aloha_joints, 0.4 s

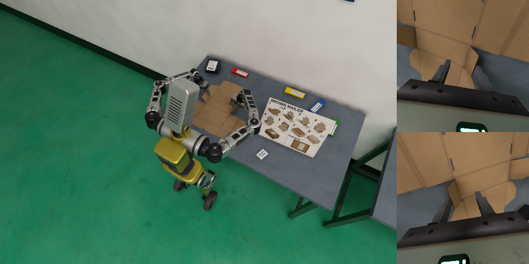R joints 84 24 -95 63 -73 67 -146, 559 -84 82, 0 38 -93, -1 93 38, 56. L joints 79 35 -87 65 -77 73 -153, 558 171 82, 1 -38 -93, -2 92 -38, 57. Torso joints 448. Base. Camera -351 -491 1459, 37 33 -87, 54 -84 -9
[1.385, 0.613, -1.511, 1.138, -1.344, 1.269, -2.666, 0.52, 1.460, 0.422, -1.653, 1.096, -1.279, 1.178, -2.554, 0.51, 0.448, 0.000, 0.000, 0.000]

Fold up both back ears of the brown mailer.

[1.305, 0.532, -1.474, 1.127, -1.309, 1.164, -2.657, 0.50, 1.375, 0.328, -1.608, 1.046, -1.254, 1.074, -2.567, 0.50, 0.446, 0.000, 0.000, 0.000]
